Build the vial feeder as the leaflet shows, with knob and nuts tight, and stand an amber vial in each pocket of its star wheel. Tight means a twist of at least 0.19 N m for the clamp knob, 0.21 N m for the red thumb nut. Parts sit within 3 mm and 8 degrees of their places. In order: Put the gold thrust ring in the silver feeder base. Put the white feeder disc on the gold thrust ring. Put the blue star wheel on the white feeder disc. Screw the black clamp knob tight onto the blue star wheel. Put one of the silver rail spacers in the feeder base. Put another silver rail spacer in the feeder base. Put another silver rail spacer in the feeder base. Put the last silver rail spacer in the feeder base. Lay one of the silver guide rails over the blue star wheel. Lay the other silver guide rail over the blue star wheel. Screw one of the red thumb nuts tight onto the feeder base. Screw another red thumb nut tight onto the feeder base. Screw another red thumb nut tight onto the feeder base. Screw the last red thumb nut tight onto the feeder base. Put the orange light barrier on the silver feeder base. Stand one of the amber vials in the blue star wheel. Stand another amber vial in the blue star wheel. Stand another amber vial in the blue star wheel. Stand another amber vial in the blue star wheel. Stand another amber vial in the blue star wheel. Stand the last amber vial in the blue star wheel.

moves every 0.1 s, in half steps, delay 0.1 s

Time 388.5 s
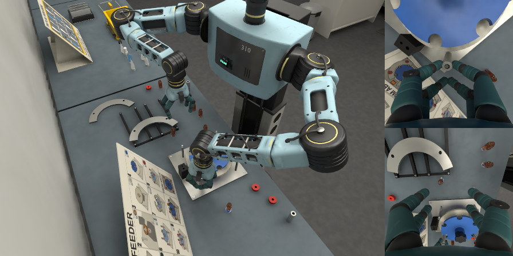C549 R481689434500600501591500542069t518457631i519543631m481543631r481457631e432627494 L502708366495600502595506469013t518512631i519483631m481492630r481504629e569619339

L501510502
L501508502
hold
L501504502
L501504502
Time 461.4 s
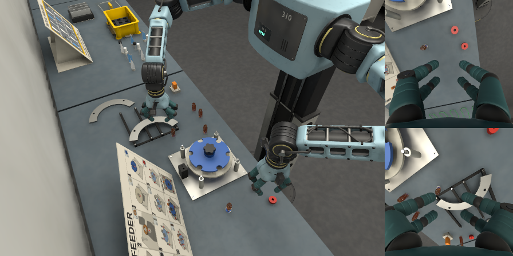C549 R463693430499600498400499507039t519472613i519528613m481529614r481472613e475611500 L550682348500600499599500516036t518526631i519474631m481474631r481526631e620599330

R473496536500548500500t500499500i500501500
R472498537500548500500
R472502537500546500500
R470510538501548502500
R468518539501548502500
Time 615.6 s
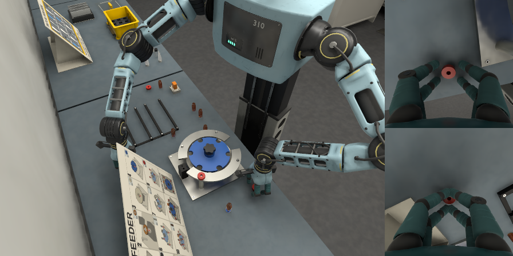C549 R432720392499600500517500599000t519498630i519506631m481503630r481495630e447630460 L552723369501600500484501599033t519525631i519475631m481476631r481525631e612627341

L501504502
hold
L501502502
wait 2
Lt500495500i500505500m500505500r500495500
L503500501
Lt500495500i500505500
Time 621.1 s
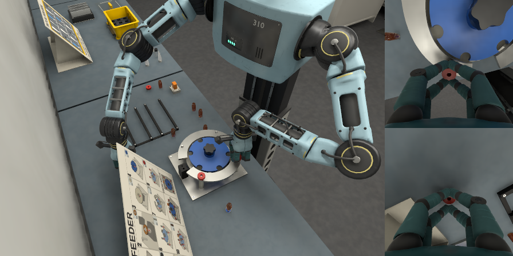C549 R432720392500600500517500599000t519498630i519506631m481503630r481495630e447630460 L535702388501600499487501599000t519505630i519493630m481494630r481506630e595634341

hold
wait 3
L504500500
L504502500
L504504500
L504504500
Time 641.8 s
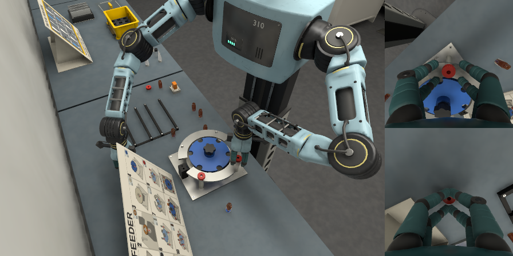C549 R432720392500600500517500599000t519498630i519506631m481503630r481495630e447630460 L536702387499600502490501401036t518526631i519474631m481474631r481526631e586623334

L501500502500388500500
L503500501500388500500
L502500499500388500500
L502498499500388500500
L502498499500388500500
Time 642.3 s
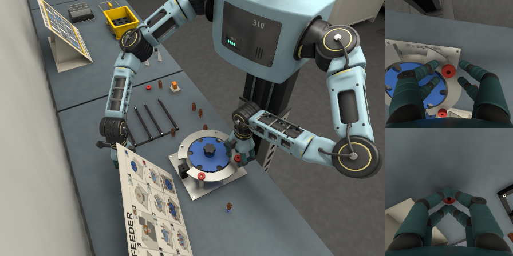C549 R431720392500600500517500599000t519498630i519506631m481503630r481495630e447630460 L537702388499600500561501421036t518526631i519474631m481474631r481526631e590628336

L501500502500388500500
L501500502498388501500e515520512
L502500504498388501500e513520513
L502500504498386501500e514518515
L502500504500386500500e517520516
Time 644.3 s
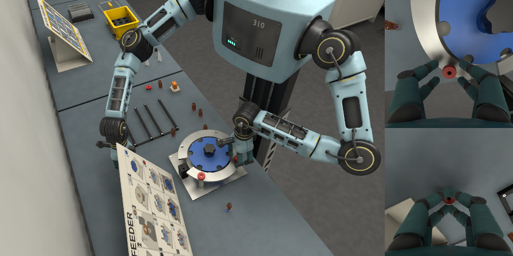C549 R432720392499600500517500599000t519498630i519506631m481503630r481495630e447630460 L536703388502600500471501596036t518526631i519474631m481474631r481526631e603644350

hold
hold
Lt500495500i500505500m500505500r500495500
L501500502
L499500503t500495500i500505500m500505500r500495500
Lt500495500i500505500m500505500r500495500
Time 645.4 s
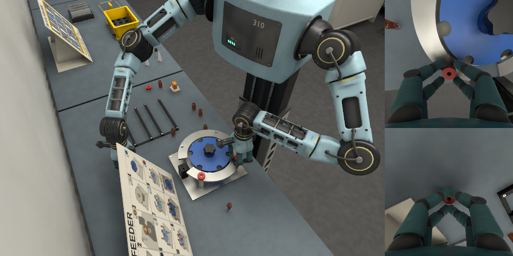C549 R432720392500600500517500599000t519498630i519506631m481503630r481495630e447630460 L535704388501600499471501596015t518515631i519484631m481484631r481516631e603645351

Lt500495500i500505500m500505500r500495500
Lt500495500i500505500m500505500r500495500
Lt500499500i500505500m500505500r500495500
L503500501500498500500i500505500m500505500r500495500
Li500505500m500500499r500494500
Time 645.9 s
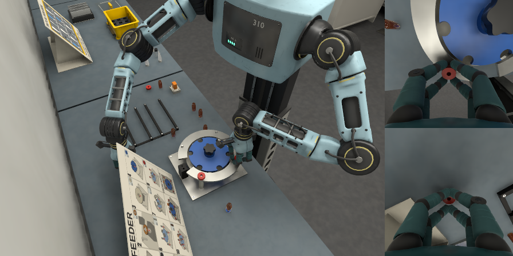C549 R431720392500600500517500599000t519498630i519506631m481503630r481495630e447630460 L535704388501600500471501596004t518510632i519490631m481490631r481510631e603645351

Lt500497499i500502499m500502499r500498499
Lt500494498i500506497m500506497r500494497
Lt500492497i500509495m500510496r500491495
hold
L501498502500516500500
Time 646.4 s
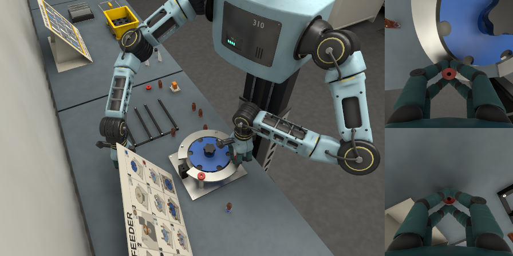C549 R431720392500600500517500599000t519498630i519506631m481503630r481495630e447630460 L535704388502600500470501595000t519508631i519493630m481493630r481507631e603645351

L501498502500550500500t500495498
L501498502500584500500e484480477
L503498501500606500500e481474471
L503498501500614500500t500494498i500509496m500509496r500491496e480472470
L503500501500616500500t500494497i500510495m500510495r500489495
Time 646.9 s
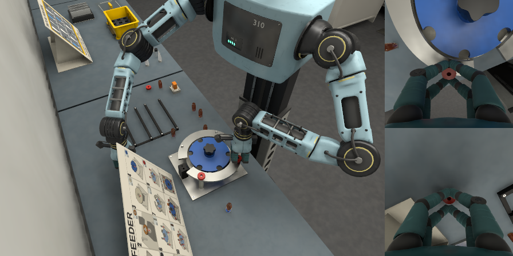C549 R431720392499600500517500599000t519498630i519506631m481503630r481495630e447630460 L535704388501600499512501599000t519507630i519493630m481494630r481507630e601642348

L501500502500618500500t499493497i500512495m500511495r500488494
L501500502500618500500
L501498502500618500500
L501498502502618499500
L503500501502618499500e479474477
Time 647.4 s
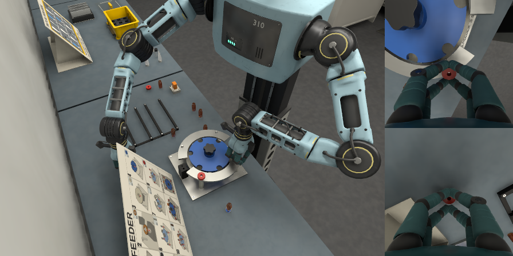C549 R432720392499600500517500599000t519498630i519506631m481503630r481495630e447630460 L536704388500600498579501561000t519506630i519494630m481494630r481506630e598638344

L503500501500618500500e478472478
L503500501500616500500
L503500501500616500500
L503500501500618500500
L503500501500618500500
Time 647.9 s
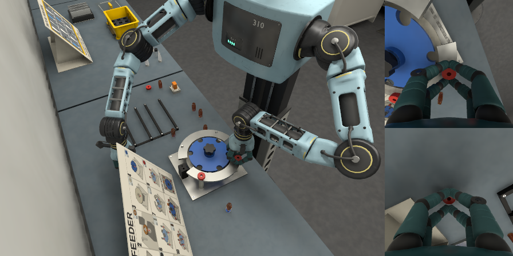C549 R431720392500600500517500599000t519498630i519506631m481503630r481495630e447630460 L536704388499600499600501494000t519506630i519494630m481494630r481506630e594633340

L500500500500618500500
L500500500499618498500
L500500500499618498500e470472484
L500500500500618500500e470470484
L500500500500618500500
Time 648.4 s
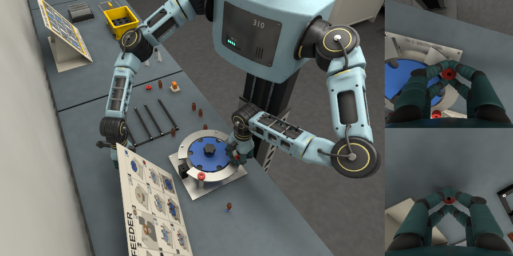C549 R432720392499600500517500599000t519498630i519506631m481503630r481495630e447630460 L536704388498600500558501419000t519506630i519494630m481494630r481506630e590629337

L500500500500616500500
L500500500500618500500
L500502500500618500500
L500502500500618500500
L502500499498618501500
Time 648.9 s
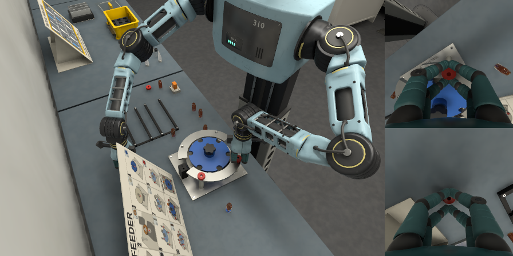C549 R432720392499600500517500599000t519498630i519506631m481503630r481495630e447630460 L536704387499600502482501402000t519506630i519494630m481494630r481506630e585623334

L502500499498616501500e469466491
L503500501500618500500
L503500501500618500500
L503500501500618500500
L503500501500618500500
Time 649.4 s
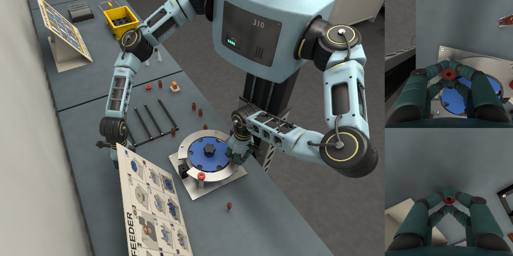C549 R431720392500600500517500599000t519498630i519506631m481503630r481495630e447630460 L536704387500600502417501444000t519506630i519494630m481494630r481506630e579617333

L500500500500618500500
L500500500500618500500
L500502500500616500500e478480500
L503502501498616501500e479480499
L503500501500618500500e476478501
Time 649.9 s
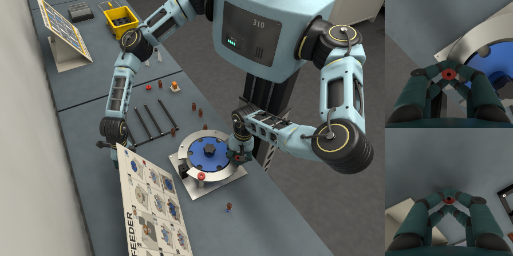C549 R431720392499600500517500599000t519498630i519506631m481503630r481495630e447630460 L536704387501600501402501520000t519506630i519494630m481494630r481506630e573611332

L503500501500602500500
L503500501500568500500
hold
hold
L501500502500504500500
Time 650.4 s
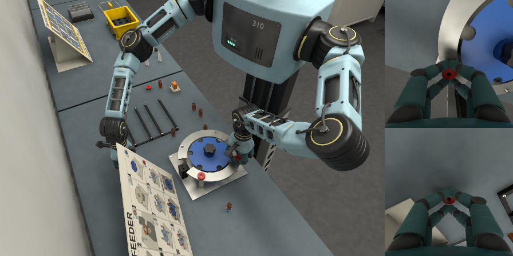C549 R431720392500600500517500599000t519498630i519506631m481503630r481495630e447630460 L535704387501600500426501567000t519506630i519494630m481494630r481506630e569607332

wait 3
Lt500495498i500509496m500509496r500491496
Lt500504500i500498499m500498499r500501499
Lt500515501i500486501m500485501r500514501
Lt499519501i500480501m500480501r500519501
Lt499519501i500479501m500479502r500521501
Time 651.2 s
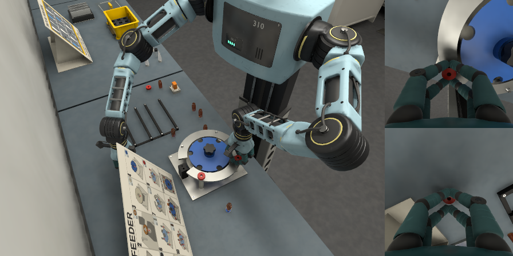C549 R432720392500600500517500599000t519498630i519506631m481503630r481495630e447630460 L535704387502600500426501568000t519508630i519493630m481493630r481507630e569607332

L503500501t500509500i500487500m500488500r500512500
Lt500503500i500495500m500495500r500505500
Lm500499500
L503496501t500499500i500501500r500499500
L501490502m500501500
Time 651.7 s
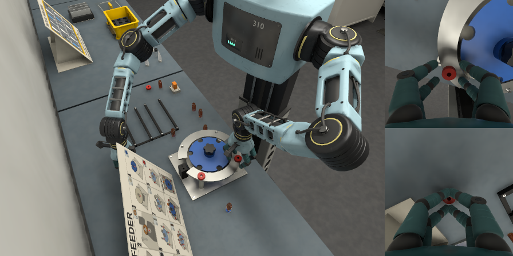C549 R431720392500600500517500599000t519498630i519506631m481503630r481495630e447630460 L535705387502600500426501568037t518527631i519473631m481473631r481527631e569607332

L501486502500494500500
L501490502500482500500
L501494502500460500500
L503498501500432500500
L503498501500408500500
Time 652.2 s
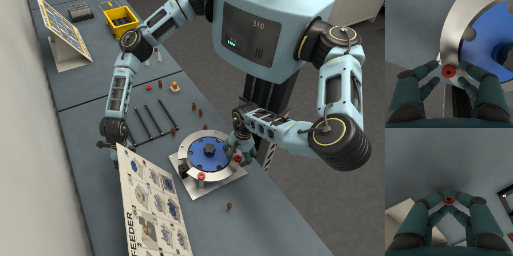C549 R431720392500600500517500599000t519498630i519506631m481503630r481495630e447630460 L535703387502600501419501558036t518526631i519473631m481474631r481526631e570607332

L503500501500394500500
L503500501500390500500
L503500501498388501500
L503500501498388501500
L502500499498388501500
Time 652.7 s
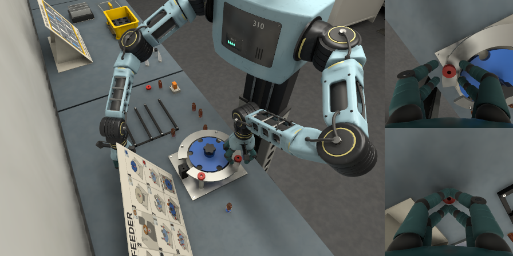C549 R432720392500600500517500599000t519498630i519506631m481503630r481495630e447630460 L536703387501600502400501491036t518526631i519473631m481474631r481526631e576613332

L500500500500388500500
L500500500500388500500
L503500501500388500500
L501500502500388500500
L503500501500388500500
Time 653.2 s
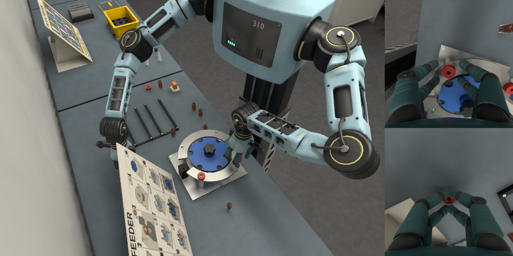C549 R431720392500600500517500599000t519498630i519506631m481503630r481495630e447630460 L536703387500600501434501425036t518526631i519473631m481474631r481526631e582620333

L501500502500388500500
L501500502500388500500
L500500500500386500500e521520510
L501500502498386501500
L503500501498388501500
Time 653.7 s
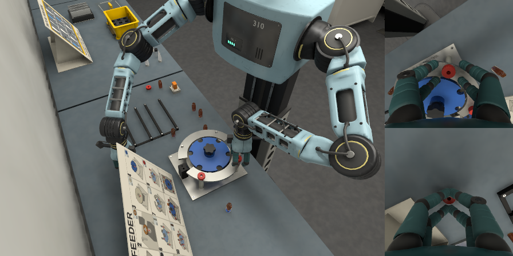C549 R432720392500600500517500599000t519498630i519506631m481503630r481495630e447630460 L536703387499600501505501400036t518526631i519473631m481474631r481526631e587625335

L504500503500388500500
L504500503500388500500
L504500503500388500500
L501500502500388500500
L501500502500388500500
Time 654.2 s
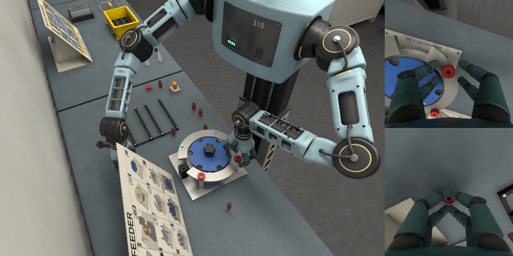C549 R432720392500600500517500599000t519498630i519506631m481503630r481495630e447630460 L537703388499600500573501431036t518526631i519473631m481474631r481526631e591630337

L501500502498388501500e518518513
L501500502498388501500e516518514
L501500502498388501500e516518514
L501500502501388502500e517522516
L501498502501388502500e518522518
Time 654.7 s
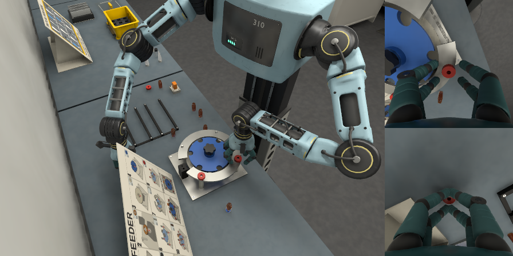C549 R431720392500600500517500599000t519498630i519506631m481503630r481495630e447630460 L536703388500600499600500493036t518526631i519474631m481474631r481526631e595634340

L503498501500386500500e518522518
L503498501500386500500e516522519
L503500501498388501500e517522521
L501500502498388501500e515522521
L501500502498388501500
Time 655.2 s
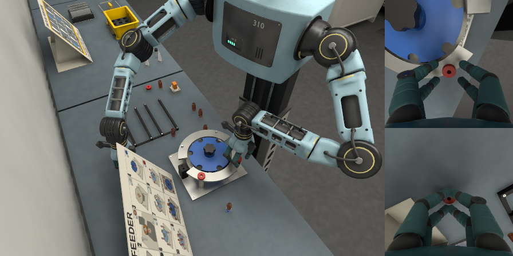C549 R432720392500600500517500599000t519498630i519506631m481503630r481495630e447630460 L536703388500600499571500570036t518526631i519474631m481474631r481526631e598638344

L501500502500388500500
L502500504500388500500
L503500501500388500500
L503502501498396501500
L503506501498416501500e512516519
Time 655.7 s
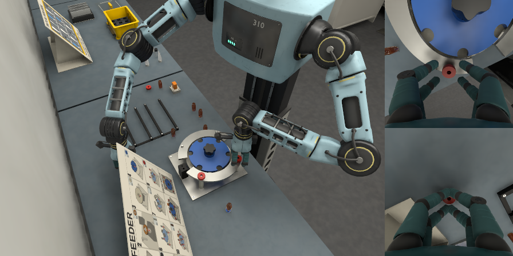C549 R432720392500600500517500599000t519498630i519506631m481503630r481495630e447630460 L535703388501600500503500600036t518526631i519474631m481474631r481526631e602643349

L503508501498442501500
L501508502500468500500
L502506504500486500500
hold
hold
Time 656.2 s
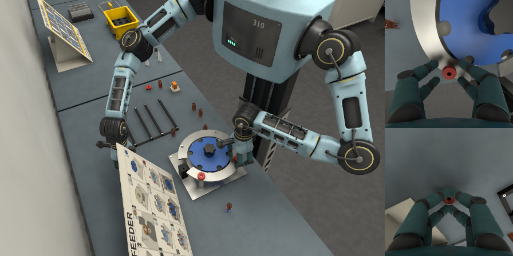C549 R432720392500600500517500599000t519498630i519506631m481503630r481495630e447630460 L535704388502600500470501595036t518526631i519474631m481474631r481526631e603645352

hold
L501498502t500495500i500505500m500504500r500495500
Lm500505500
Lt500495500i500505500r500495500
Lt500495500i500505500m500505500r500495500
Lt500495500i500505500m500505500r500495500
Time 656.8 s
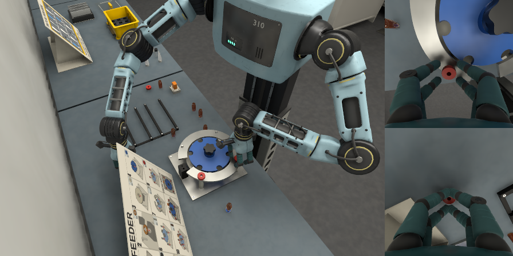C549 R432720392500600500517500599000t519498630i519506631m481503630r481495630e447630460 L535704388502600500470501595027t518521631i519478631m481478631r481522631e603645352

Lt500495500i500505500r500495500
Lt500495500i500505500m500505500r500495500
Lt500495500i500505500m500505500r500495500
Lt500495500i500505500r500495500
L500500500t500495500i500505500m500505500r500495500
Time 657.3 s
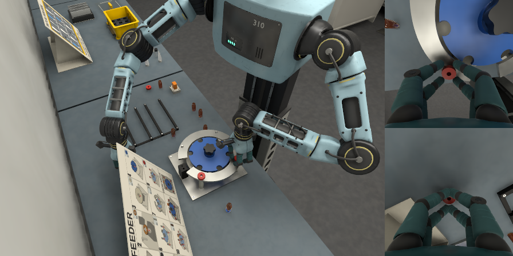C549 R432720392500600500517500599000t519498630i519506631m481503630r481495630e447630460 L535704388502600500470501595013t518514631i519484631m481484631r481515631e603645352

Lt500495500i500505500m500505500r500495500
Lt500497500i500505500r500495500
Lt500500499i500505500m500505500r500495500
Li500505500m500502500r500494500
Lt500498499i500501499r500498499
